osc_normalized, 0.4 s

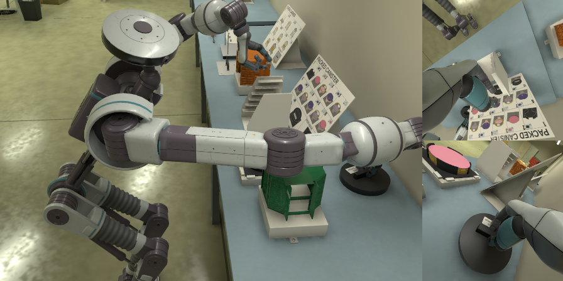R 921 -167 46, -1 0 -100, -32 95 0, 12, tips 21 44 154, 31 76 154, 6 77 154. L 629 294 278, 88 -2 -47, 46 18 87, 3, tips 21 -41 153, 24 -75 155, 9 -54 93. Base. Camera 275 -1255 933, 7 83 -55, 100 -8 0

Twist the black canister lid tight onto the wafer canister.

[-0.001, 0.006, 0.303, 0.002, 0.006, 0.029, 0.99, 0.000, 0.000, 0.000, 0.000, 0.000, 0.000, 0.000, 0.000, 0.000, 0.000, 0.000, 0.000, 0.000, 0.000, 0.000, 0.95, 0.000, 0.000, 0.000, 0.000, 0.000, 0.000, 0.000, 0.000, 0.000, 0.000, 0.000, 0.000]
